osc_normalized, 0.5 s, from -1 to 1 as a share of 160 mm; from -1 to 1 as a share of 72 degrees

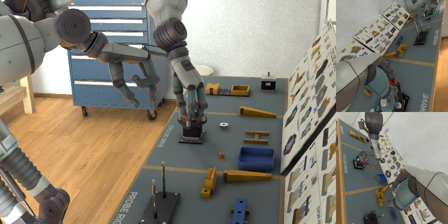R 616 -331 259, 32 -7 -95, 73 66 20, 11, tips 22 36 153, 23 81 155, 9 54 92. L 680 -65 114, -1 0 -100, -75 66 1, 27, tips 21 -34 153, 34 -81 155, 9 -82 154. Base. Camera 950 -1467 691, -21 90 -37, 98 22 -4

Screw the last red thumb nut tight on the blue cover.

[0.000, 0.000, 0.000, 0.000, 0.000, 0.000, 0.80, 0.000, 0.000, 0.000, 0.000, 0.000, 0.000, 0.000, 0.000, 0.000, 0.004, 0.002, 0.001, 0.002, 0.002, 0.460, 0.55, 0.000, 0.000, 0.000, 0.000, 0.000, 0.000, 0.000, 0.000, 0.000, 0.000, 0.000, 0.000]
